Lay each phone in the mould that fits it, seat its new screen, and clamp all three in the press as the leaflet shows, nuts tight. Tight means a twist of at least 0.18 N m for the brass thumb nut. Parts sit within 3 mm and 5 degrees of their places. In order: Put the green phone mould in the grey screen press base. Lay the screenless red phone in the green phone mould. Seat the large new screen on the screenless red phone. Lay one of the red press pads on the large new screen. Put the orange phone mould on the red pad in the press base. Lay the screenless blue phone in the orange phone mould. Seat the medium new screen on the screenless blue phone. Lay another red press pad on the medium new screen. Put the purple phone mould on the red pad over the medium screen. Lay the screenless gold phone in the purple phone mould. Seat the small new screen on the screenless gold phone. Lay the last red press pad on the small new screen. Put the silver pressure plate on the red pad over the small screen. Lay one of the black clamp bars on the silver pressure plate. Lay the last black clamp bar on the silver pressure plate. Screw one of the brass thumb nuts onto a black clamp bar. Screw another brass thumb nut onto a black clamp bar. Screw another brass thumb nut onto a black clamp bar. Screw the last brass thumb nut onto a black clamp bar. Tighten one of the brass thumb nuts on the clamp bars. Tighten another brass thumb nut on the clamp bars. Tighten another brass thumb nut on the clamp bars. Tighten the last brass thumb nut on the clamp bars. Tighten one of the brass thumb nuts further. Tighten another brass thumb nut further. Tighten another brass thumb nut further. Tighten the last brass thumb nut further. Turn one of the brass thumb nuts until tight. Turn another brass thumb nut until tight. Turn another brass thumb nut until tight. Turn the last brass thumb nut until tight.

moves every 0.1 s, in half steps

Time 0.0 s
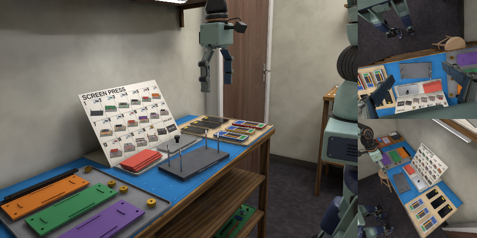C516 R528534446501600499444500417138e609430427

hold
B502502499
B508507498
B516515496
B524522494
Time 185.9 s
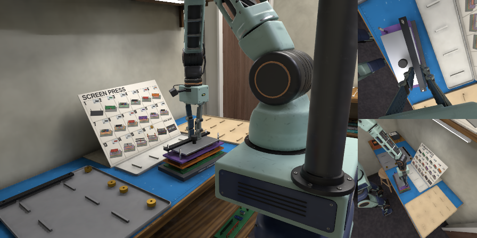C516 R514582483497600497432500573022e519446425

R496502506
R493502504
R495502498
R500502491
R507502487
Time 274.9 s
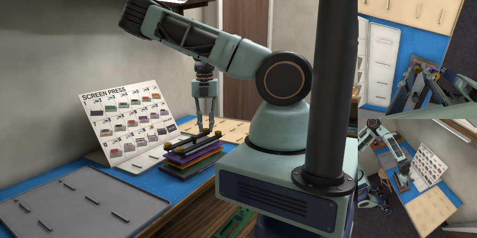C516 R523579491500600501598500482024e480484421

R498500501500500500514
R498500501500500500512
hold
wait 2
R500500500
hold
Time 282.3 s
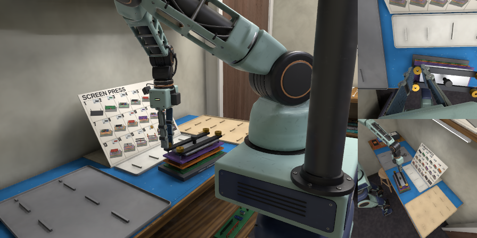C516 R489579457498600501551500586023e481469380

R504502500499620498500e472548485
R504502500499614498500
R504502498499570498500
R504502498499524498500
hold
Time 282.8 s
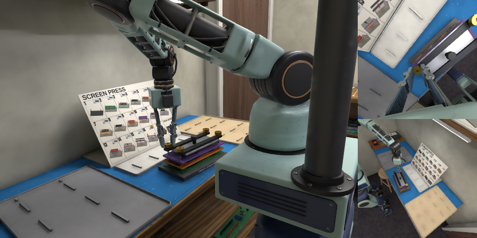C516 R488579457499600502596500527023e476476377

hold
R504502498499500498514
hold
hold
hold
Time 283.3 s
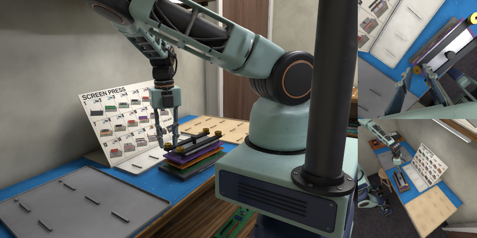C516 R489579457499600502597500526037e476477377

R500498500500492500500
R500492500500464500500
R501486497500430500500e514474502
R503484501500406500500e521464505
R504482503500392500500e529454512
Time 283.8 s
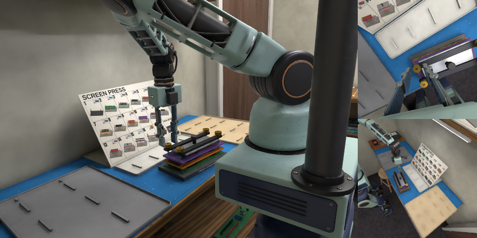C516 R490577457499600502575500566037e479471378

R511478508500386500500e537446520
R519474511500386500500e541444524
R527478513500388500500e545444531
R533486517500386500500e547446539
R542492521500386500500
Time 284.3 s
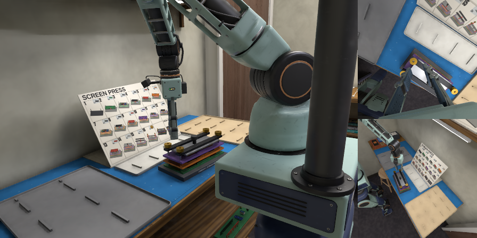C516 R496571462498600500478500598037e490456386

R548496525500386500500
R552498528500388500500
R555500529500386500500e554464554
R555498529502386499500e554470549
R554498527502386499500e556472546
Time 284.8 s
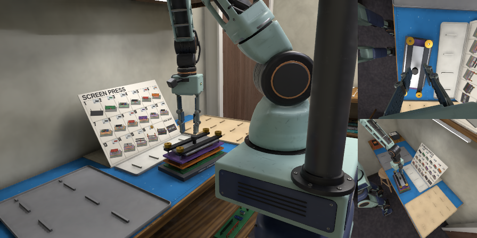C516 R509571470499600498404500528038e506445401

R556500528500386500500e557476547
R556502528500388500500e554482545
R554500527500386500500e550486542
R551500526502384499500
R549502527502388499500
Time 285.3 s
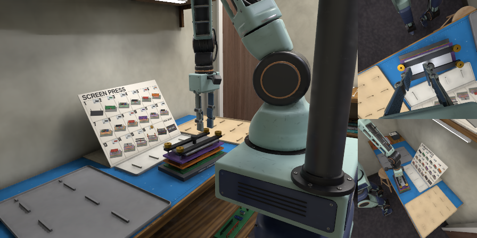C516 R522571477501600499430499429037e521440413

R547504526500386500500
R539506521500386500500
R533510517502386499500
R523516511502388499500e522502522
R515520508500386500500e519504524
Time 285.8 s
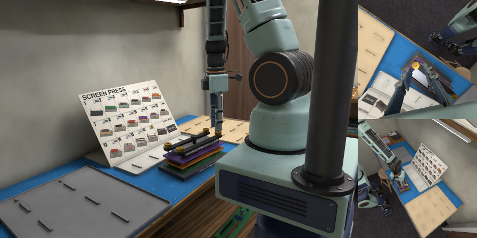C516 R531573481501600500528500404037e531439421

R509520504500384500500e522504522
R505516502500388500500
R502516499500398500500
R500516500500414500463e529500517
R500510500500448500500e523500511
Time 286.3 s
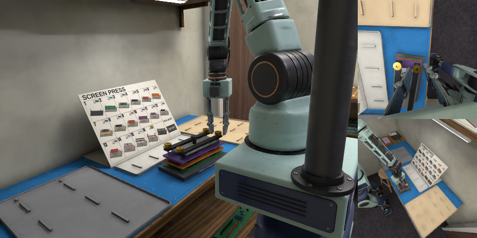C516 R534578480501600501595499469036e537440427

hold
hold
hold
hold
hold
hold
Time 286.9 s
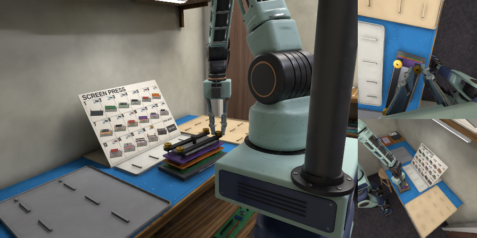C516 R534579480501600501597500476023e539440427

R502498499500550500500
R502498499500600500500
R502498499500618500500
R502498499500622500500
R502498499500620500500e462506492
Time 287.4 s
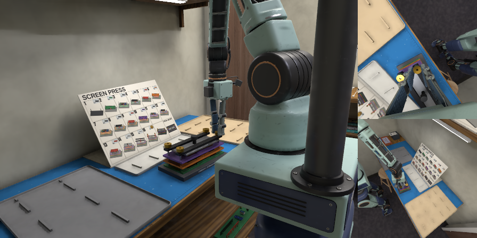C516 R532579482501600500540500409023e534441426

R502498499500622500500
R502498499499622498500
R501498497499622498500
R501498497499620498500
R501498497499620498500e454514489
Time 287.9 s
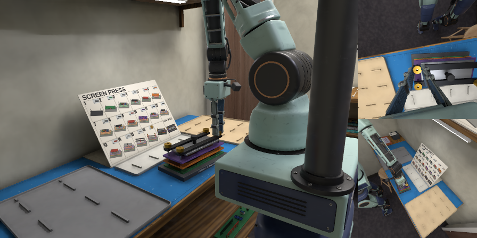C516 R533579484501600499444500417023e524443424

R501498497499622498500
R501498497500622500500
R501498497500622500500e448522490
R501498497498620501500
R500498496498620501500
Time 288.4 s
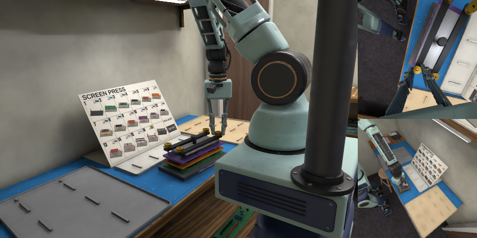C516 R535579484499600499403499525023e512448422

R500498496497620499500e445532489
R500498496499622498500
R500498496500622500500
R499498498500620500500e447542493
R499498498498620501500
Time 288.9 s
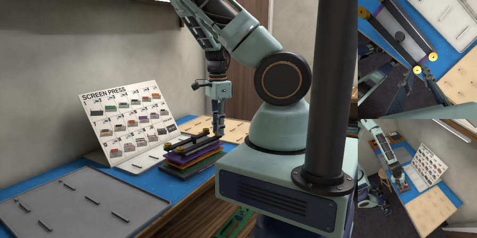C516 R536579482498600500481499598023e498457420

R499498498500620500500
R499498498499620498500e454546494
R499498498499620498500
R499498498500620500500e460548496
R499498498500620500500
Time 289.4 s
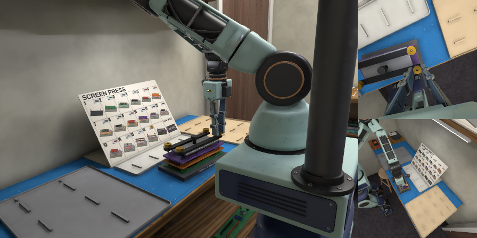C516 R535579480499600502580500559023e487469419

R499498498500618500500
R499498498500620500500e472544498
R499498498500614500500
R499498498500570500500
hold
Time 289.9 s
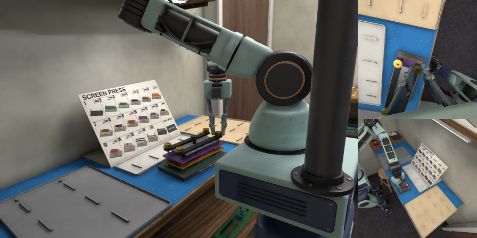C516 R534579480500600502597500477023e481479419

R499498498499504498500
hold
hold
R501498497500498500514
hold
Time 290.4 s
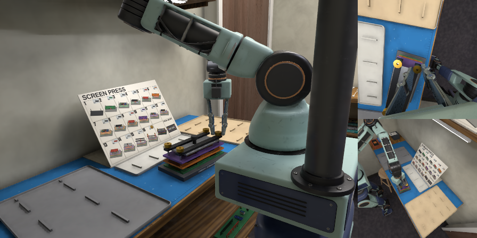C516 R534579480501600502597500476031e481479418

R500500500
hold
R500500500500494500500
R500494500500464500500
R500488500500430500500e514474497
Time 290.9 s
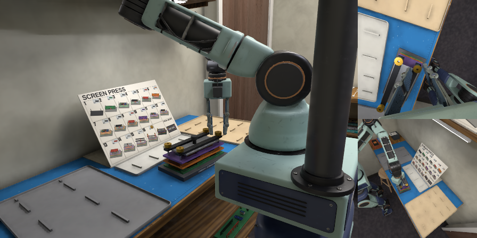C516 R534578480500600502599500488038e481478418

R501486502500404500500e519466497
R500486500500390500500e527456495
R495482494500384500500e530448485
R490478489500384500500e531446478
R488476486499382498500
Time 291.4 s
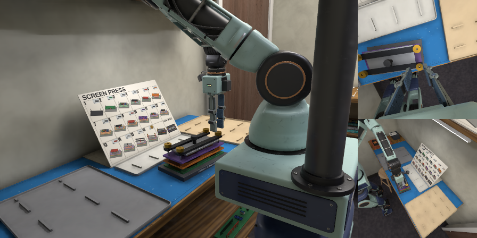C516 R534573479499600501555500584037e488465415

R485480483499384498500
R477488476500384500500
R469494469500384500500e542448463
R464498464500382500500e542454463
R461498466500382500500
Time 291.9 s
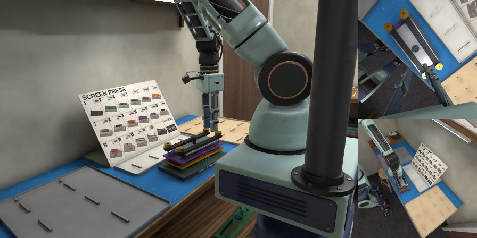C516 R527571473499600500450499586037e500451406

R461498466498384501500
R462500465498386501500
R461502463500384500500
R462502461500382500500e547470483
R462502461500384500500e542476486
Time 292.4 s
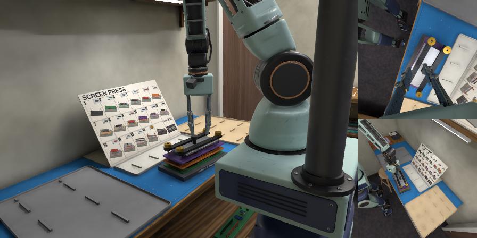C516 R515571465500600499400500495038e514440400

R461502462500384500500e540480491
R462500465500384500500
R464498464498384501500
R468498467498384501500
R471500470500386500500
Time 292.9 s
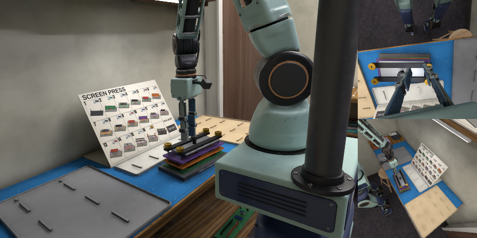C516 R504571454501600499459500409037e525435399

R470502471500384500500
R470504472500384500500
R479510481500386500500e503500505
R487516488500386500500e496504511
R491518491498384501500e497504517
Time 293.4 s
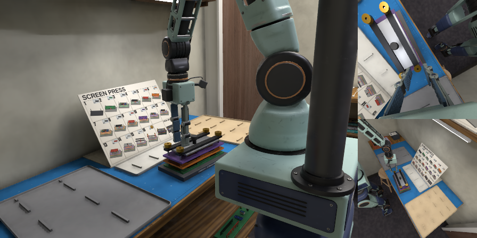C516 R498574447502600501562500421037e527435400

R495518494498384501500
R496518497500384500500
R499516498500384500500
R500514500500396500500
R500512500500414500463
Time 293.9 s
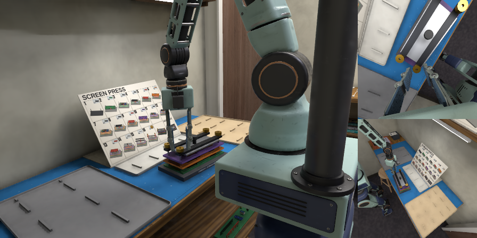C516 R499578445500600502600499505037e528436406

R500506500501450502500
R500502500501482502500
hold
hold
hold
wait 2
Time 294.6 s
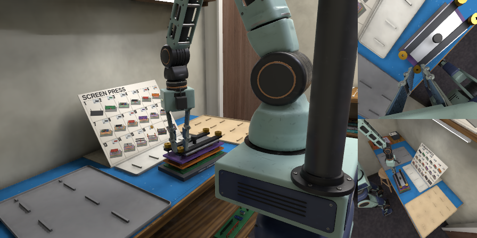C516 R499579445499600502596500527023e528436407

R504500500500550500500
R504500500498600501500e481502485
R504500500497618499500
R504500500499622498500
R504500500501624497500
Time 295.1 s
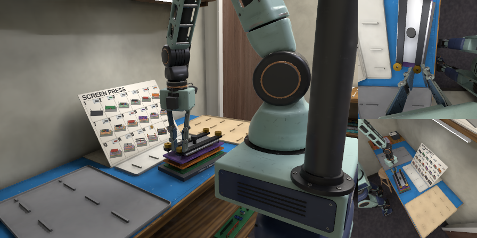C516 R497579446500600501587501451023e525436404

R504500500499624498500
R504500500499620498500
R504500500499620498500e470508477
R504500500499622498500
R504500500499622498500
